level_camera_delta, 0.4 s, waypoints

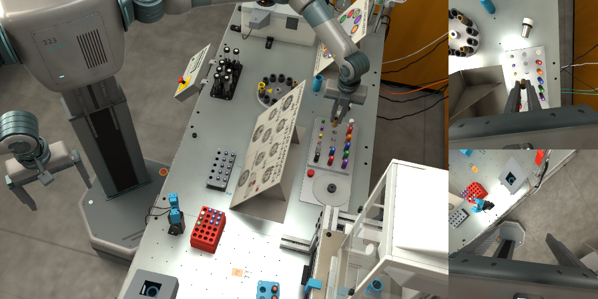R -411 950 504, 0 100 0, -90 0 -44, 128. L 388 1197 929, 0 100 0, 96 0 -27, 15. Base. Camera 2254, 0 83 56, 100 0 0

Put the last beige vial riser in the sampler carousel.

R500500501500500500500 L420470664500500501485
